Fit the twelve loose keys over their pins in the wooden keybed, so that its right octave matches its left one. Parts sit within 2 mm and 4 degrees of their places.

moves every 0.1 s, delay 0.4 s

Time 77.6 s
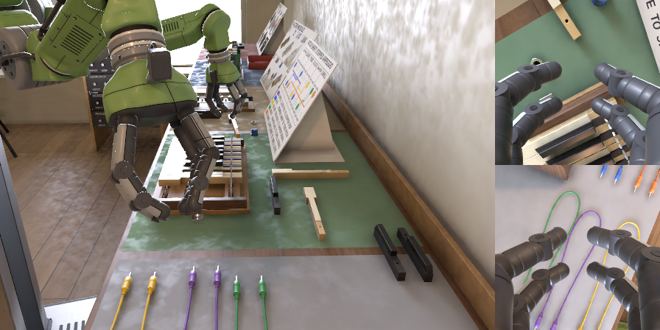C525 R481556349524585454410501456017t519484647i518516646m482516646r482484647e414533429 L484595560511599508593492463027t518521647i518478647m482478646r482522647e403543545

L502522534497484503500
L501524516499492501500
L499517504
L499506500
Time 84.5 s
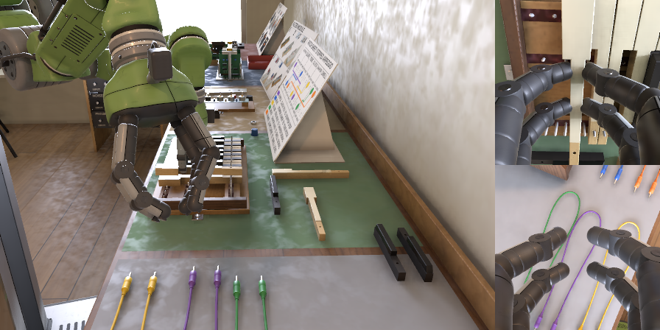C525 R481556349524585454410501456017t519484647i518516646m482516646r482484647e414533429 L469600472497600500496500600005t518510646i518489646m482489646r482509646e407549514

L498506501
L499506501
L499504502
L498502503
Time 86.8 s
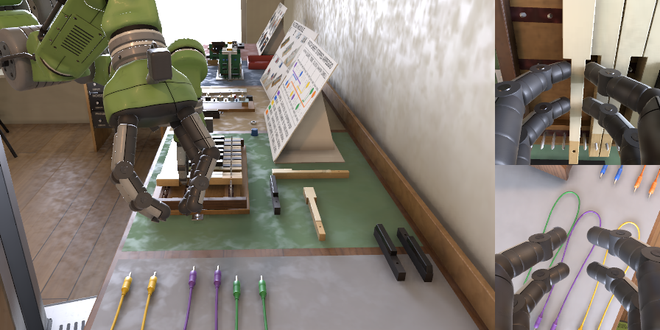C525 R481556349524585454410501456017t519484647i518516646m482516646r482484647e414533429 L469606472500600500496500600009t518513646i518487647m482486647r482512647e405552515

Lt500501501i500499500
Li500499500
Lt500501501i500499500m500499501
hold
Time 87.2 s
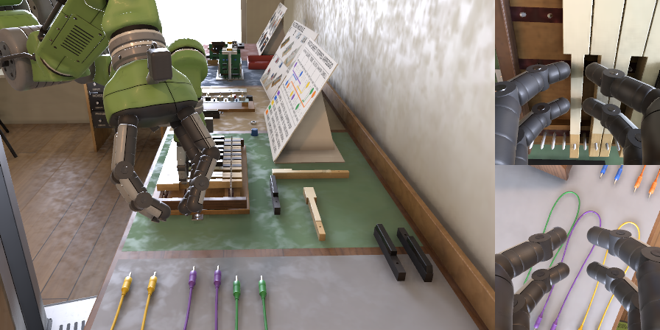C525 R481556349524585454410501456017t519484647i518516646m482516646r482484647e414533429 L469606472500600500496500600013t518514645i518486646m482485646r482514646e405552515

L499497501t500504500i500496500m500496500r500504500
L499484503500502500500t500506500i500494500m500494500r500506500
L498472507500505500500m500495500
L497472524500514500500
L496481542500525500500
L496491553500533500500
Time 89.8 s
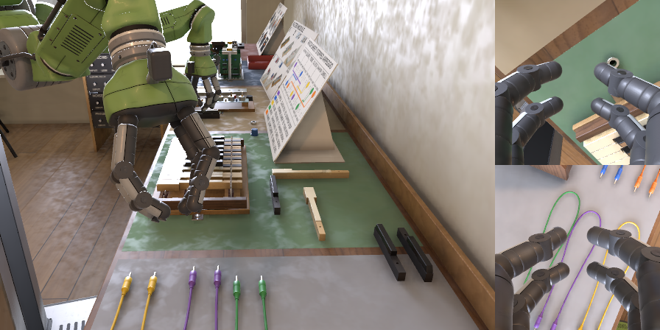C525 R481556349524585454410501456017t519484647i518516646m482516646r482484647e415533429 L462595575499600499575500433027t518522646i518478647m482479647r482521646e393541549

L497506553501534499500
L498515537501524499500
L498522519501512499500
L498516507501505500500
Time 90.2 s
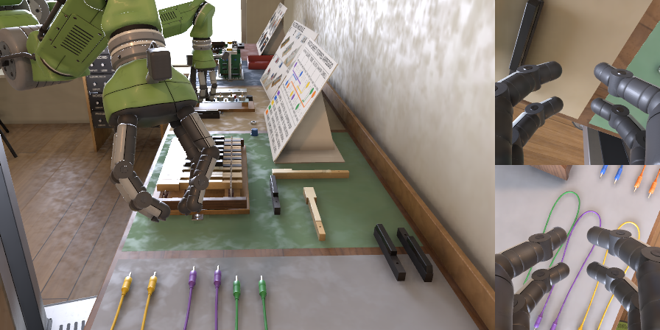C525 R481556349524585454410501456017t519484647i518516646m482516646r482484647e414533429 L461595599499600499532499405027t518522646i518478647m482479647r482521646e399536559

L499506501
hold
hold
hold
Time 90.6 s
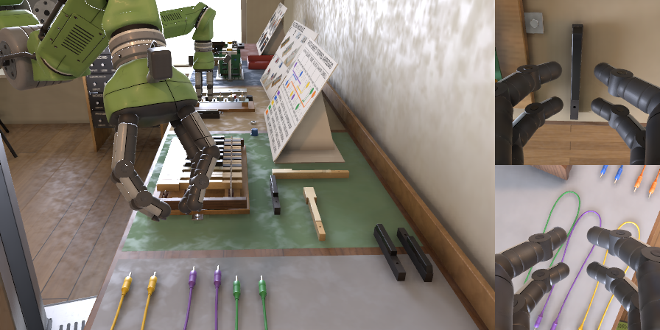C525 R481556350524585454410501456017t519484647i518516646m482516646r482484647e414533429 L460602613499600499503499400027t518522646i518478647m482479647r482521646e402536565

hold
hold
L500500500
hold
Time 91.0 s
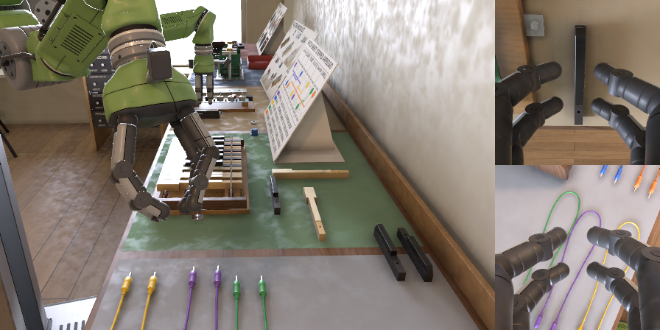C525 R481556349524585454410501456017t519484647i518516646m482516646r482484647e414533429 L460602613499600500502500400027t518522646i518478647m482479647r482521646e402536565

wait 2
L497508498500499500500
L495516497
L495520497
L498518499
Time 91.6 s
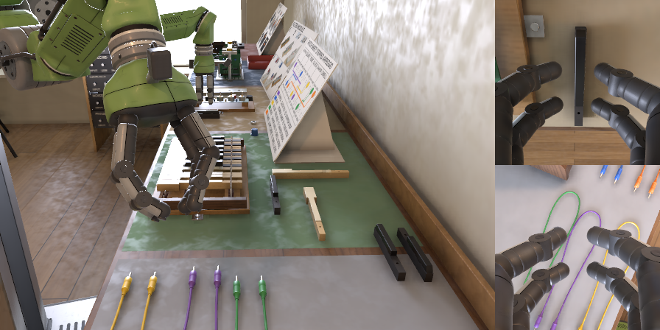C525 R481556350524585454410501456017t519484647i518516646m482516646r482484647e414533429 L461603613499600500502500400027t518522646i518478647m482479647r482521646e402536565

L499513500
L499508500
L499504499
hold
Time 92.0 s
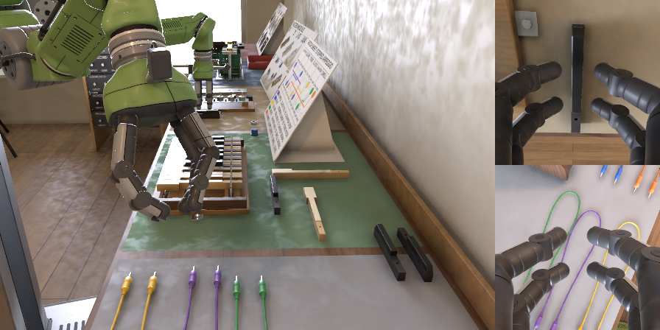C525 R481556350524585454410501456017t519484647i518516646m482516646r482484647e414533429 L459609612499600500503500400027t518522646i518478647m482479647r482521646e401539564

hold
hold
Lt500495500i500505500m500505500r500496500
hold
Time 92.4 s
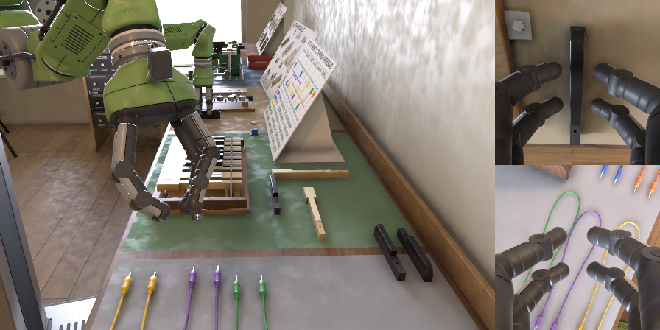C525 R481556350524585454410501456017t519484647i518516646m482516646r482484647e414533429 L460612612499600500503500400027t518522646i518478647m482479647r482521646e401540564

Lt500495500i500505500m500505500r500496500
Lt500495500i500505500m500505500r500496500
Lt500495500i500505500m500505500r500496500
Lt500495500i500505500m500505500r500496500
Lt500495500i500505500m500505500r500496500
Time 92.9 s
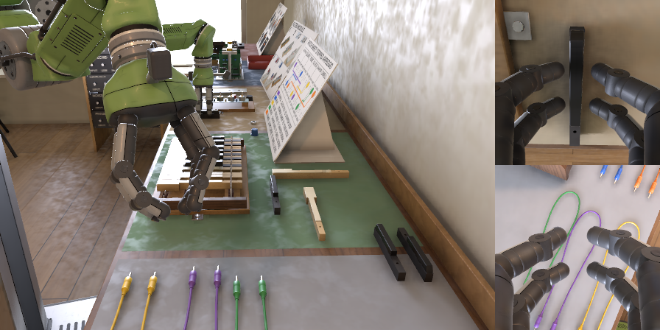C525 R481556350524585454410501456017t519484647i518516646m482516646r482484647e414533429 L460612612499600500503500400019t518517646i518482647m482483647r482518646e401540564

Lt500501500i500501500m500506500r500496500
L499497500m500501499r500498500
L499491500t500487495i500518492m500517492r500484493
L499482500t500475487i500533480m500533479r500468481
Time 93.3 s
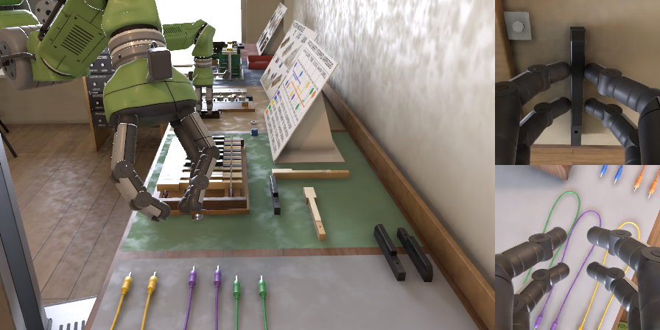C525 R481556350524585454410501456017t519484647i518516646m482516646r482484647e414533429 L460612612499600500503500400009t518512647i518487647m482488647r482514646e401540564

L499473500t500468480i500542469m500542468r500458470
L499475500m500541469r500460471
L499487500t500470481m500541470r500460472
L499497500i500542470
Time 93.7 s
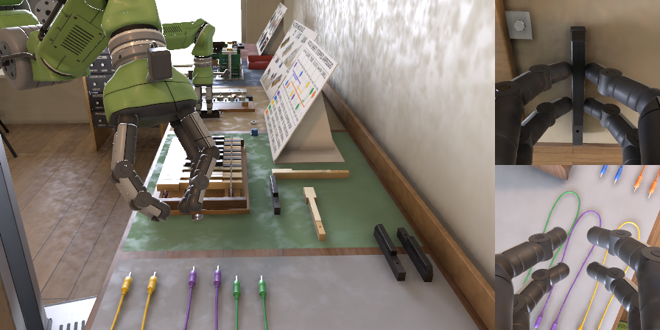C525 R481556350524585454410501456017t519484647i518516646m482516646r482484647e414533429 L460610612499600500503500400006t518511647i518489646m482490646r482512646e401539564

Lt500471482r500461473
hold
L499491498500498500500
L499476494500496500500
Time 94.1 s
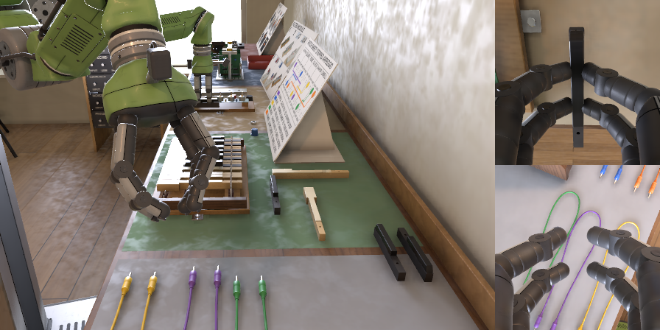C525 R481556349524585454410501456017t519484647i518516646m482516646r482484647e414533429 L459602612500600500503500400004t518509646i518489646m482491646r482511645e401537564

L501469483500489499500
L502474467500478500500
L503485455500469500500
L504494451500466500500
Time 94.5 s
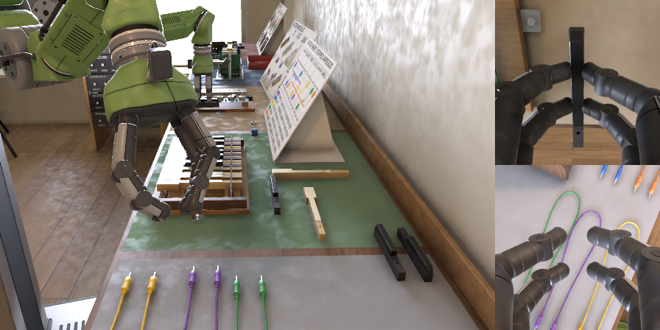C525 R481556350524585454410501456017t519484647i518516646m482516646r482484647e414533429 L460600612499600500505500400004t519509646i518489646m482491646r482511645e400536563

L504499450499465500500
L503500450499465500500
L503500451499465500500
L503500452500465500500
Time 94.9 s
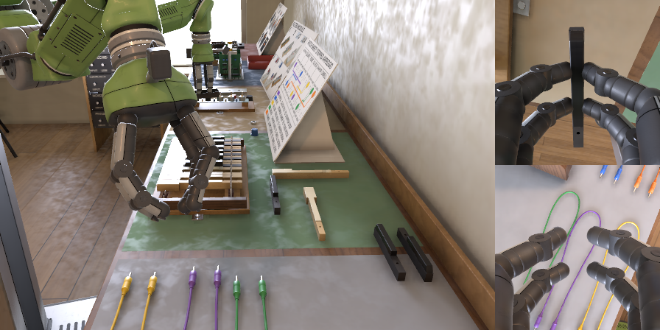C525 R481556349524585454410501457017t519484647i518516646m482516646r482484647e414533429 L461591597500600501537501407004t519509646i518489646m482491646r482511645e396537555

L504500452500465499500
L504500451499465499500
L504500451499465500500
L504500451499465500500
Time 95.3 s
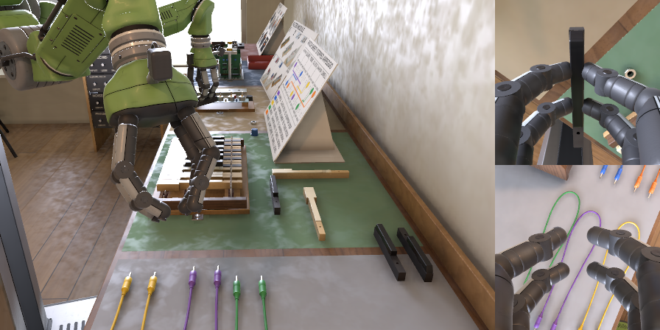C525 R481556349523585454410501456017t519484647i518516646m482516646r482484647e415533429 L463591576500600501577500437004t519509646i518489646m482491646r482511645e393541547

L504500452500465500500
L504500451500465500500
L505499451499466500500
L505500451499466500500
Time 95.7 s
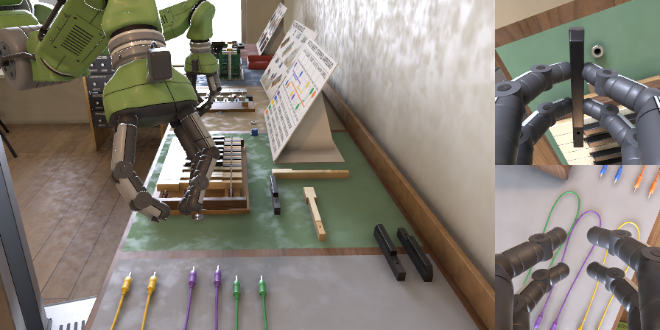C525 R481556349524585454410501457017t519484647i518516646m482516646r482484647e414533429 L466591556500600502598500482004t519509646i518489646m482491646r482511645e391545542

L505500451500465500500
L504499451500465500500
L504498451499465499500
L504499452499465499500
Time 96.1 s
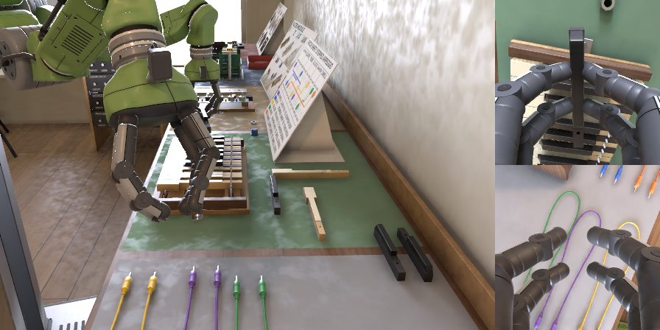C525 R481556349524585454410501456017t519484647i518516646m482516646r482484647e414533429 L469591535499600502595500531004t519509646i518489646m482491646r482511645e395547537

L504499452499465500500
L503499452499465500500
L503500452500465500500
L504502452500466500500
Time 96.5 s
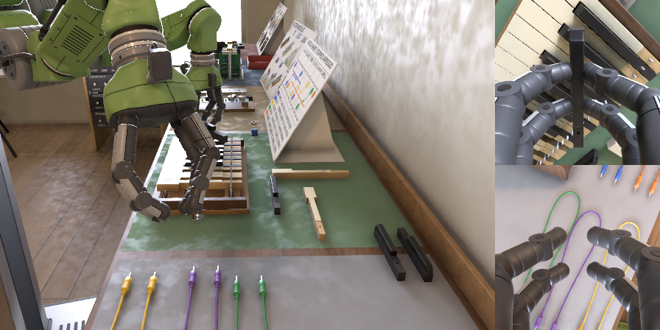C525 R481556349524585454410501456017t519484647i518516646m482516646r482484647e414533429 L472591514498600502568499573004t519509646i518489646m482491646r482511645e400549530

L503508460499471500500
L501518476498482500500
L500519491499491500500
L499510499499497499500
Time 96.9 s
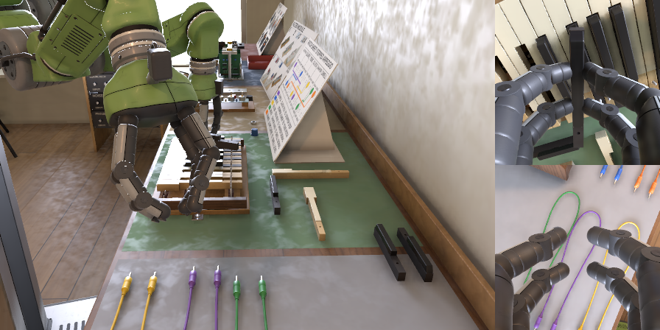C525 R481556349524585454410501456017t519484647i518516646m482516646r482484647e414533429 L474592494497600502524498597004t519509646i518489646m482491646r482511645e407549522

hold
hold
hold
Lt500470481i500542469m500540471r500461474
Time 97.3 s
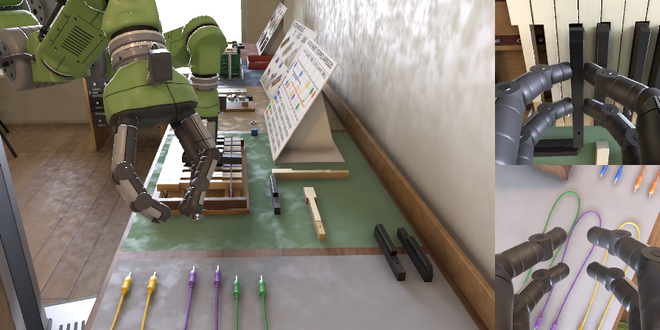C525 R481556349524585454410501456017t519484647i518516646m482516646r482484647e414533429 L475598485496600501501499600004t519509646i518489646m482491646r482511645e409551519

hold
hold
L499499502
hold
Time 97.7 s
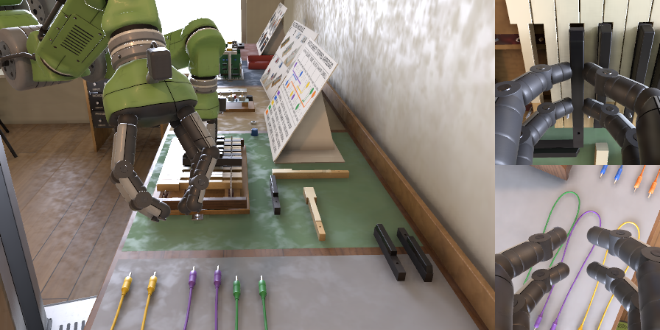C525 R481556349524585454410501456017t519484647i518516646m482516646r482484647e414533429 L475598485497600501501499600004t519509646i518489646m482491646r482511645e408552519

hold
hold
L499502499
L498504499
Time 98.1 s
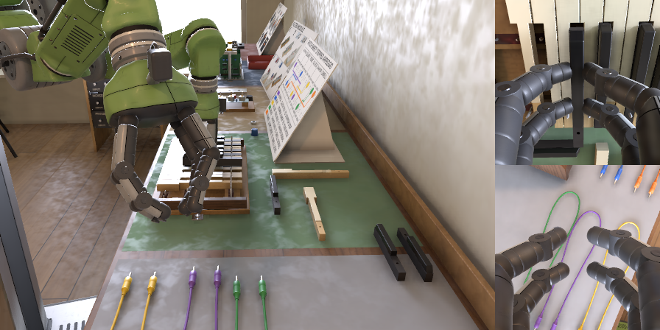C525 R481556349524585454410501456017t519484647i518516646m482516646r482484647e414533429 L475598486497600501501499600004t519509646i518489646m482491646r482511645e408552519

L498505499
L498504500
L499503502
L499502503
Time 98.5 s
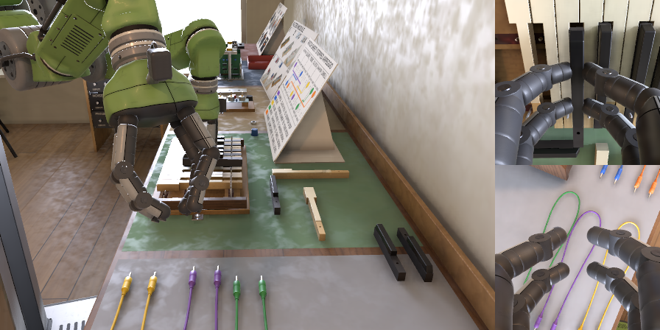C525 R481556349524585454410501456017t519484647i518516646m482516646r482484647e414533429 L475599485497600501501499600004t519509646i518489646m482491646r482511645e408552519

L498502502
L498503500
L498504500
L499504501
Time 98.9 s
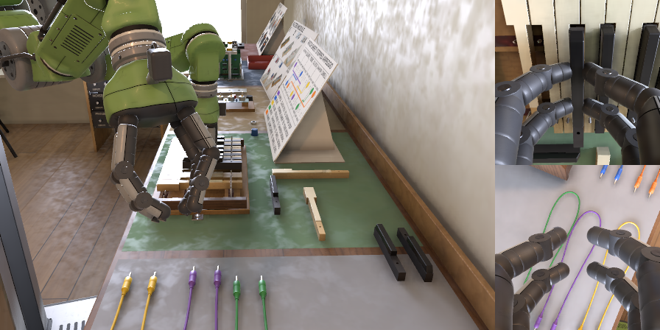C525 R481556349524585454410501456017t519484647i518516646m482516646r482484647e414533429 L475601485497600501501499600004t519509646i518489646m482490646r482511645e408553519

L499505501500500498500
L498505500500500497500
L498503500
hold
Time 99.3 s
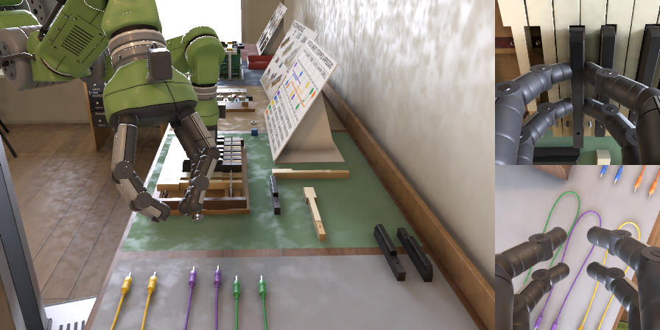C525 R481556349524585454410501456017t519484647i518516646m482516646r482484647e414533429 L474602485497600501501499600004t519509646i518489646m482490646r482511645e407553520

hold
Lt500477487i500534479m500532481r500470483
Lt500492496i500513494m500512495r500489495
Lt500501500i500500501m500499500r500500501
